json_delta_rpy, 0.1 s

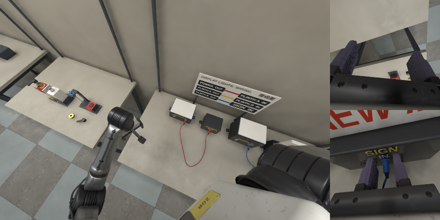R -224 -670 874, 43 -75 -50, -87 -50 0, 31. L 449 -4 1094, 0 0 -100, 0 100 0, 94. Base. Camera 209 -37 1699, 35 -26 -90, -60 -80 0

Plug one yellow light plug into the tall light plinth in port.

{"right": {"position": {"x": -0.6, "y": 5.2, "z": 7.3}, "rotation": {"roll": 0.0, "pitch": 0.0, "yaw": 0.6}}}
